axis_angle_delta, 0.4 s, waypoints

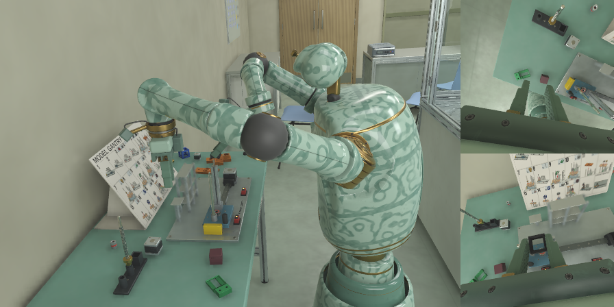R 481 31 259, 69 0 -72, 0 -100 0, 29. L 547 312 298, 1 0 -100, 18 -98 0, 28. Base. Camera 234 1140 704, 17 -91 -37, -99 -15 -8

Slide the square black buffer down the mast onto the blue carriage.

right position: 1.4 -2.6 -0.9; rotation: 0.23 0.97 0.00 1.4; gripper: 2.6
left position: 0.0 0.0 0.0
base: 0.0 0.0 0.0
